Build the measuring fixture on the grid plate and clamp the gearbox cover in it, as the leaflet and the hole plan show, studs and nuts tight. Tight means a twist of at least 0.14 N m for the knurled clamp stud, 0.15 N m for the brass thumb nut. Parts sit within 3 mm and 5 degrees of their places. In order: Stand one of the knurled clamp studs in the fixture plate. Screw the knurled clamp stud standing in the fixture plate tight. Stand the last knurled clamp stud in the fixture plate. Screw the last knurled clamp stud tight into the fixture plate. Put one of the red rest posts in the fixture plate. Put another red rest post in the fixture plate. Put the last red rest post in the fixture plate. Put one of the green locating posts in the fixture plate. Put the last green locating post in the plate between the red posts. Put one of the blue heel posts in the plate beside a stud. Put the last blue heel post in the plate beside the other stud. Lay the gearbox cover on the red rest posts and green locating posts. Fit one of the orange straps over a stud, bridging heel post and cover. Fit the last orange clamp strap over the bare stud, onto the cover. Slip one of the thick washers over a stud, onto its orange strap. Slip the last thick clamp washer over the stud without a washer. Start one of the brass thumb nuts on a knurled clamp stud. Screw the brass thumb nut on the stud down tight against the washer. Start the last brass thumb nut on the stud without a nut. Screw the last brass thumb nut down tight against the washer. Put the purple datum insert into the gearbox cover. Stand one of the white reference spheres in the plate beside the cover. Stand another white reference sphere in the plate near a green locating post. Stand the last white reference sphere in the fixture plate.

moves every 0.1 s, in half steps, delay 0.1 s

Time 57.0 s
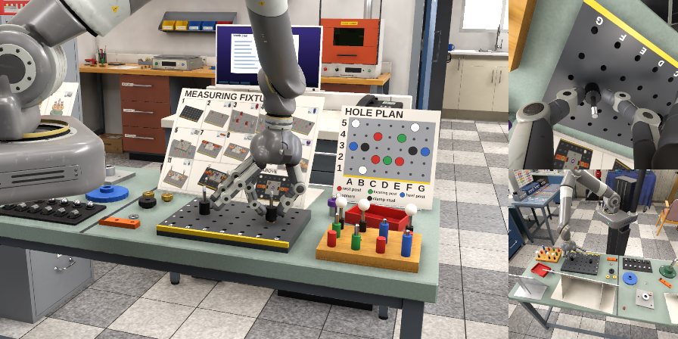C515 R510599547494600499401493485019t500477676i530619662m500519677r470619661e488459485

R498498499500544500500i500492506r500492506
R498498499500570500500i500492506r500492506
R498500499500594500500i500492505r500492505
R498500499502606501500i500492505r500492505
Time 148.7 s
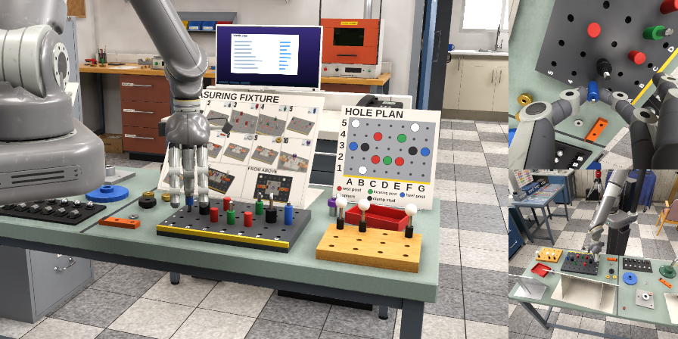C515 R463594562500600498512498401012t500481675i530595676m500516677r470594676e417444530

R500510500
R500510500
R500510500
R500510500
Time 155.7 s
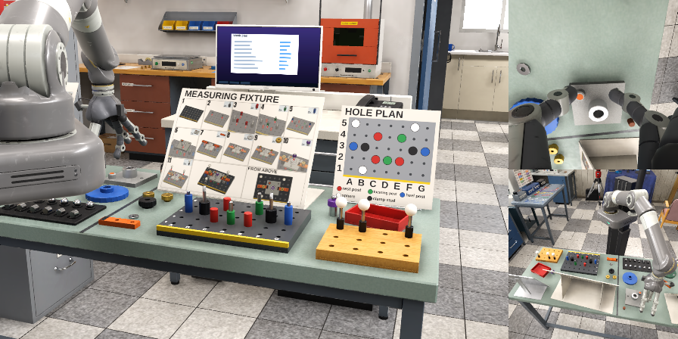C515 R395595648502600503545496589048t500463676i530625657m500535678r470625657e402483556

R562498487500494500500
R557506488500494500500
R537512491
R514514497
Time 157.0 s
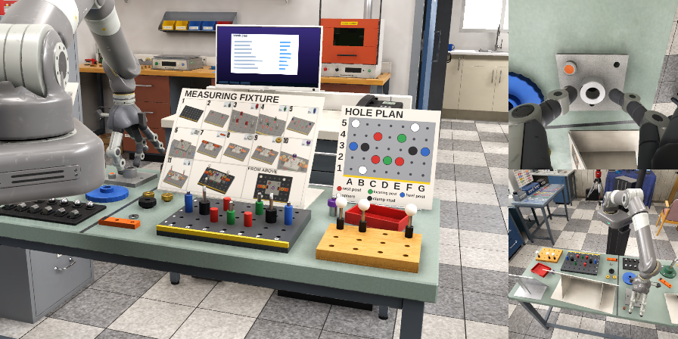C515 R409602645502600503541496591048t500463676i530625657m500535678r470625657e409484557

R498508499
hold
hold
hold
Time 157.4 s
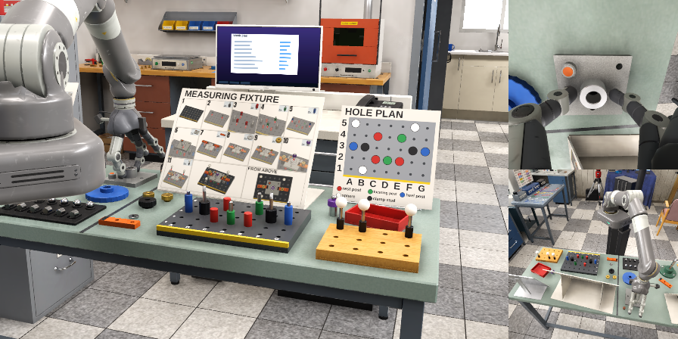C515 R409604645502600503541496591048t500463676i530625657m500535678r470625657e408484557

Rt500504500m500496500
R502500501m500495500
Rt500504500m500495500
Rt500504500m500495500
Rt500499500m500495500
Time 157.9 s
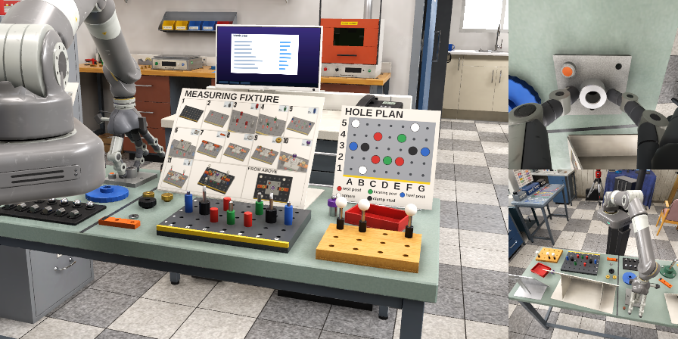C515 R409604645502600503541496591039t500467676i530625657m500530678r470625657e408484558

Rt500503499i500499501m500494498r500499501
Rt500513496i500494505m500480493r500494505
Rt500523493i500493506m500468487r500493506
R501500498t500525492i500492506m500465485r500493506
Rt500525492i500492506m500464485r500492506
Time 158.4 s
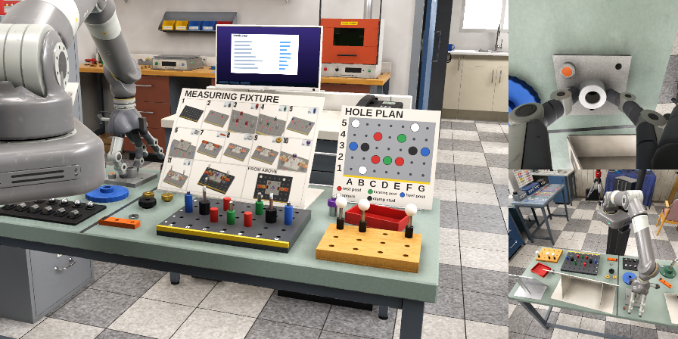C515 R409604645502600503541496591035t500469675i530618662m500528677r470619662e409484558

Ri500492506m500464484r500492506
Ri500492505r500492506
Ri500492505r500492505
Ri500492505r500492505
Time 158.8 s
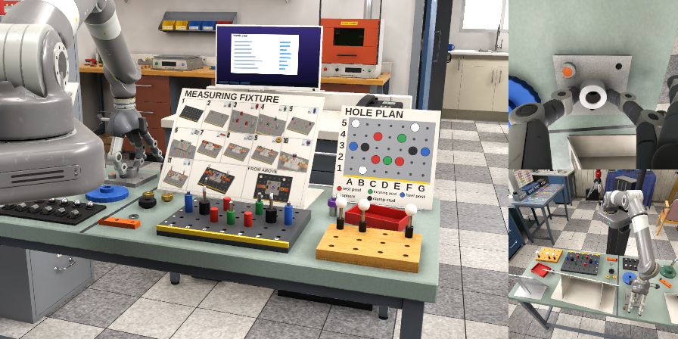C515 R409604645502600503541496591035t500469675i530608669m500528677r470609669e409484558

Ri500492505
Ri500492505r500494503
Ri500492504r500495503
hold
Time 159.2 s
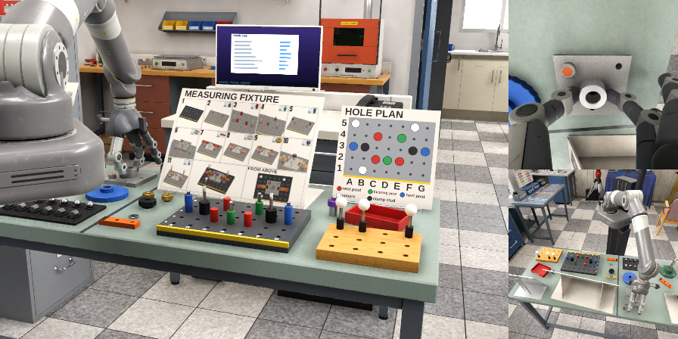C515 R409604645502600503541496591035t500469675i530599675m500528677r470601673e409484558

Rr500496502
R500496500i500497501r500498501
R500486500
R500468500r500499500
R498434499
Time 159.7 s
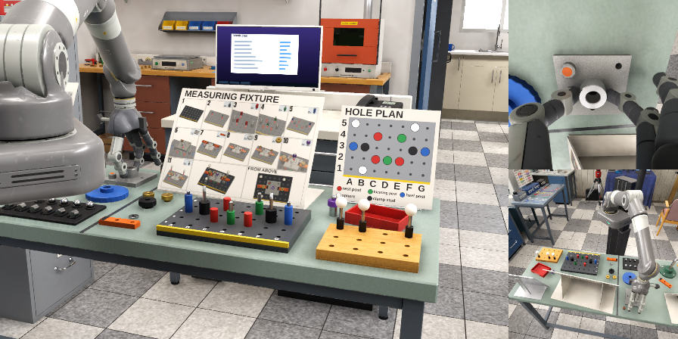C515 R409603645502600503541496591035t500469675i530594676m500528677r470599675e409483557

R498404499
R500378500r500497501
R502364501
R500358500
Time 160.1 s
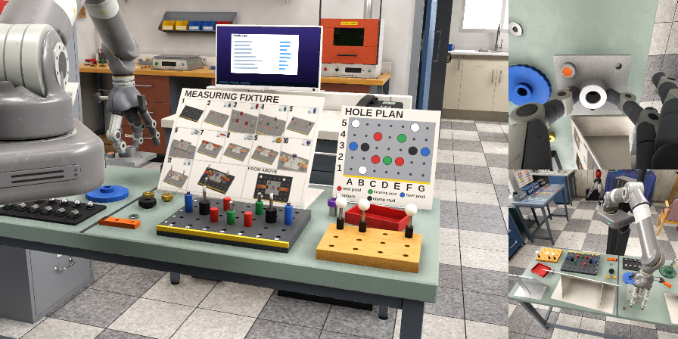C515 R409581645502600504541496591035t500469675i530594676m500528677r470596676e409470551

R498360499
R503360492
R512366482499504502500
R539392454499518502500
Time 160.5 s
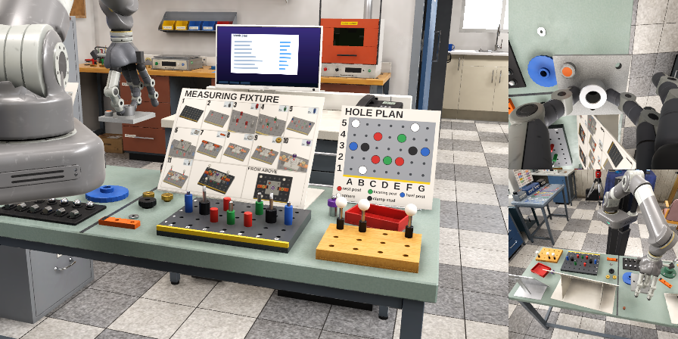C515 R410552644502600504541496591035t500469675i530594676m500528677r470595676e409458544

R563422425497530501500
R580456407497542501500
R586480399500548500500
R590496396498550499500
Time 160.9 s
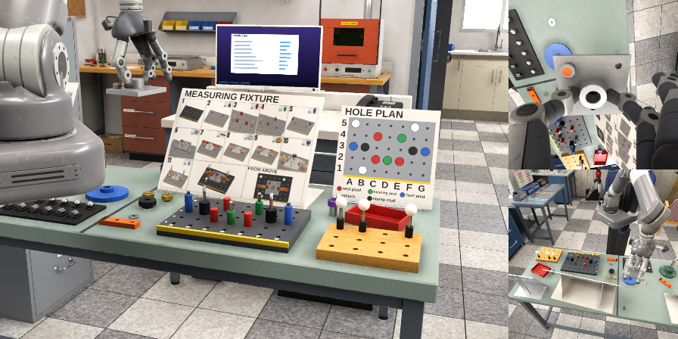C515 R424538628502600503563496578035t500469675i530594676m500528677r470595676e413442528

R591498398497550501500
R592496400497552501500
R593494399498552499500
R593494399498550499500e508472445
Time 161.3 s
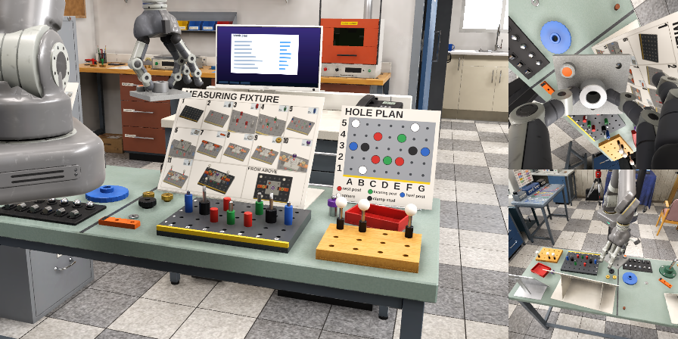C515 R444538605503600502588496548035t500469675i530594676m500528677r470595676e417432513

R594496397497550501500e509476451
R593498399499550502500
R591496398498550499500
R589494398498550499500
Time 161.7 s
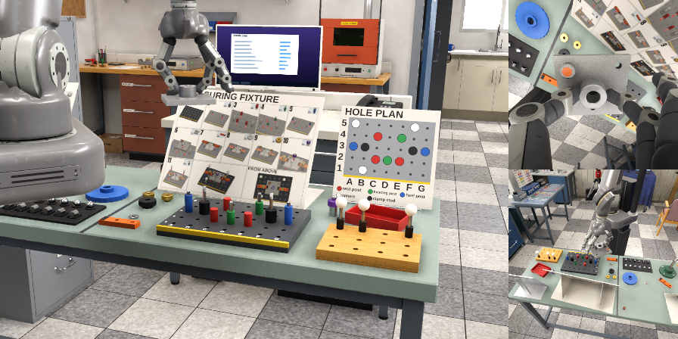C515 R465538583503600501599497511035t500469675i530594676m500528677r470595676e420427502

R587496400498550499500
R585514403498546499500
R578540410498540499500
R557578434500526500500
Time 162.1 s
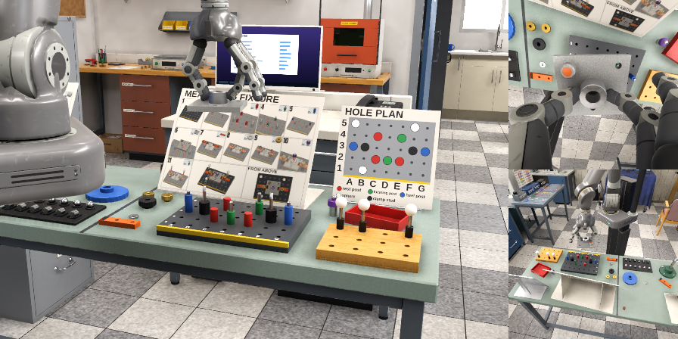C515 R484540561503600499597497474035t500469675i530594676m500528677r470595676e424426496

R536610461500512500500
R516628484498504499500
R505628496
R500610500e529542568
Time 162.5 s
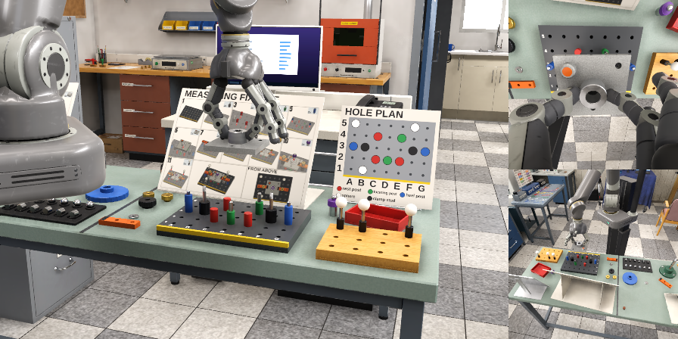C515 R491565553503600498594497465035t500469675i530594676m500528677r470595676e432433510

R498588499
R497560501
R497534501
R499512502
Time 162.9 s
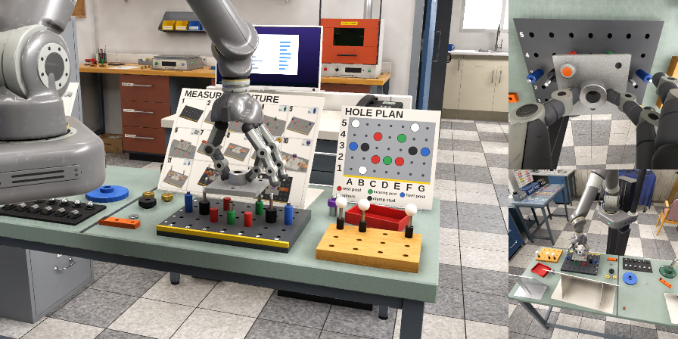C515 R491583553503600498594497465035t500469675i530594676m500528677r470595676e436439519

R499502502
hold
hold
hold
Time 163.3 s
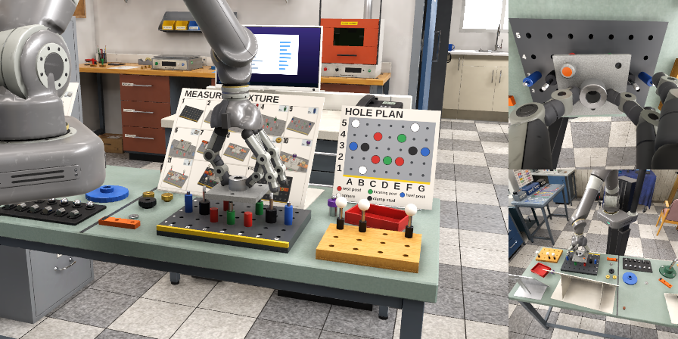C515 R491584553503600499594496466035t500469675i530594676m500528677r470595676e436439519

R497500501500502500500
R497504501499504502500
R497506501501504503500
R500506500
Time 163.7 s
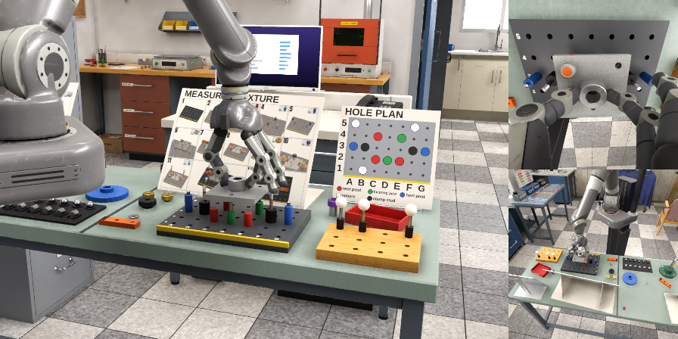C515 R491585554503600498593497464035t500469675i530594676m500528677r470595676e437440520

R501506498
R500506500
R499508502
R497508501
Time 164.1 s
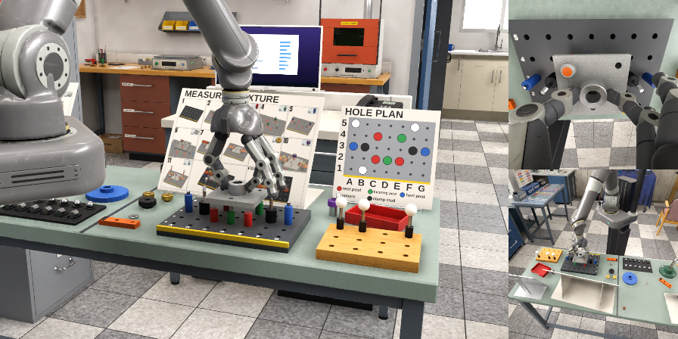C515 R491588554502600499593498463035t500469675i530594676m500528677r470595676e438441521

R498508499
R499508497
R501506498
R500506500
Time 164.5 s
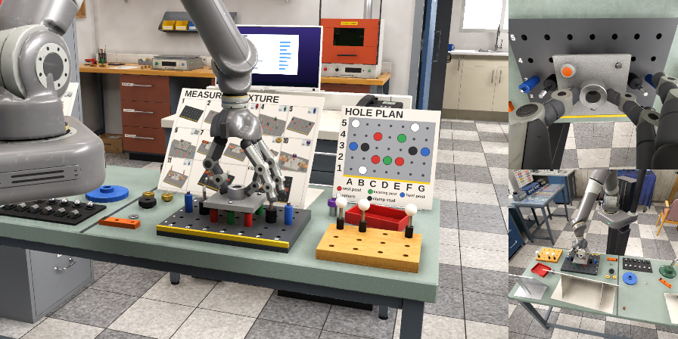C515 R491590554502600499593498463035t500469675i530594676m500528677r470595676e439442522

R499508502
R499508502
R500496500
hold
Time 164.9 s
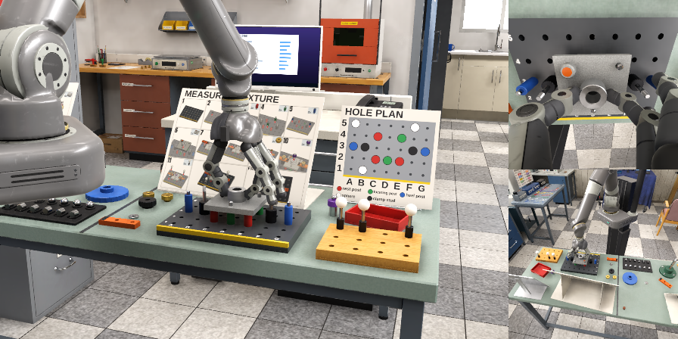C515 R491591554502600499593497463035t500469675i530594676m500528677r470595676e439443522

hold
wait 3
R500500500t500516495m500476492
Rt500504499m500494499
Rt500499500m500501500
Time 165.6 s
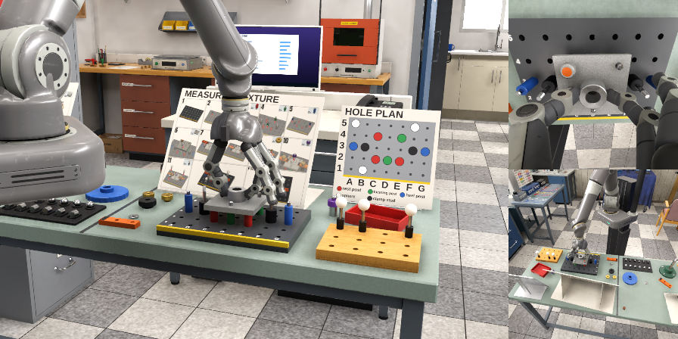C515 R491591554502600499593497463038t500468676i530594676m500529678r470595676e439443522

Rt500498500m500502500
Rt500497500m500503500
Rt500496500i500504498m500504500r500504498
Rt500495500i500516492m500505500r500516492
Rt500497500i500520489m500503500r500517491
Ri500519488m500502500r500516490
